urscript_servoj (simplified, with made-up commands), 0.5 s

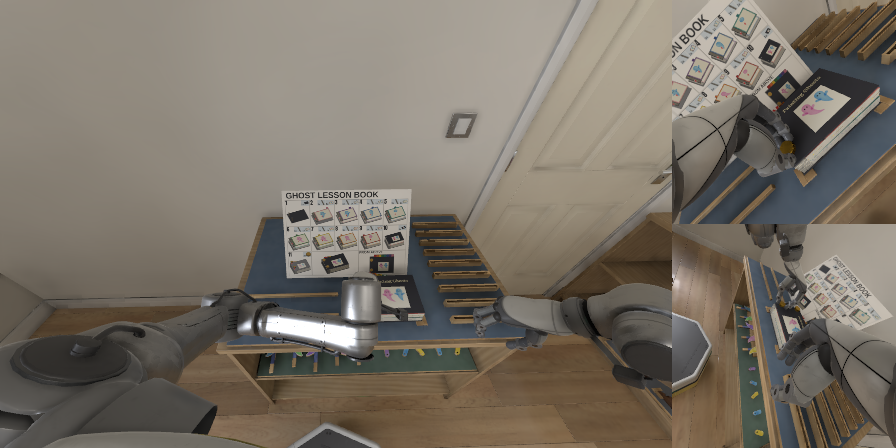R joints 14 69 -23 138 81 -63 -18, 443 -256 938, 0 0 -100, 29 96 0, 41, tips 14 22 134, 26 79 135, 7 79 135, -11 44 71. L joints 31 25 -67 128 1 -109 84, 475 46 867, 0 0 -100, -99 -12 0, 17, tips 16 -33 134, 25 -66 135, 7 -66 135, -11 -44 65. Torso joints 759. Base. Head 18 41. Camera 134 24 1465, 71 23 -66, 31 -95 0
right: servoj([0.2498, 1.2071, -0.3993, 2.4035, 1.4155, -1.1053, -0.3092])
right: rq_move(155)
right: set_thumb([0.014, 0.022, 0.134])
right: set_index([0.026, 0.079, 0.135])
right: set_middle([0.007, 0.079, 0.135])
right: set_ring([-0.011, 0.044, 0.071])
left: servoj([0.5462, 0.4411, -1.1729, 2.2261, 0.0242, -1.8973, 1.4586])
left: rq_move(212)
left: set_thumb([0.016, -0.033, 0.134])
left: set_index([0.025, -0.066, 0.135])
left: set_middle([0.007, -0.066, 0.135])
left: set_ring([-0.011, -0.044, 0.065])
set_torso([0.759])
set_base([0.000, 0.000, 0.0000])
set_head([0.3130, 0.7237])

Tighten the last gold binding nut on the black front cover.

right: servoj([0.2495, 1.2075, -0.3987, 2.4028, 1.4168, -1.1050, -0.3104])
left: servoj([0.5997, 0.6348, -1.2015, 2.2955, 0.1910, -1.5190, 1.1609])
left: rq_move(249)
left: set_thumb([0.018, -0.054, 0.127])
left: set_index([0.024, -0.056, 0.132])
left: set_middle([0.006, -0.056, 0.130])
left: set_ring([-0.011, -0.045, 0.061])
set_base([0.000, 0.000, -0.0003])
set_head([0.3120, 0.7237])
